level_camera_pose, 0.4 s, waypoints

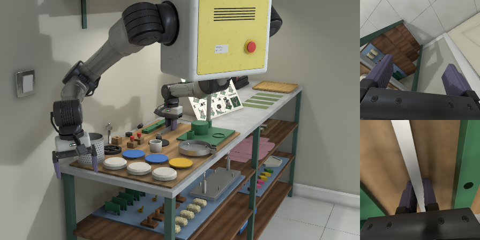R -32 647 2107, 0 100 0, -89 0 45, 16. L -292 519 1258, 9 100 4, -96 9 -27, 94. Base. Camera 668, 0 28 96, 100 -2 0
R492662777500600500411500545016 L427630564509600504404509473094 B500500500

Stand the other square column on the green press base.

R492652776500600500411500545009
